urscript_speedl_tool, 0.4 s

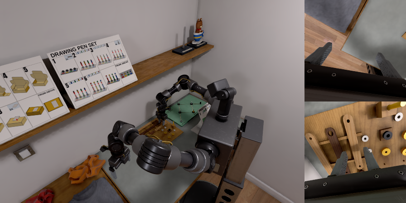R 44 1136 1195, 0 100 0, 67 0 -74, 40. L -197 840 545, 0 100 0, 49 0 87, 110. Base. Camera 1201, -2 59 80, 100 4 0

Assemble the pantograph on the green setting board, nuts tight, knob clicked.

speedl(in_tool([0.001, -0.001, 0.061, 0.00, 0.00, 0.00]), a=5) # right
rq_move(185) # right
speedl(in_tool([0.000, 0.000, 0.000, 0.00, 0.00, 0.00]), a=5) # left
rq_move(0) # left
set_base([0.000, 0.000, 0.000])
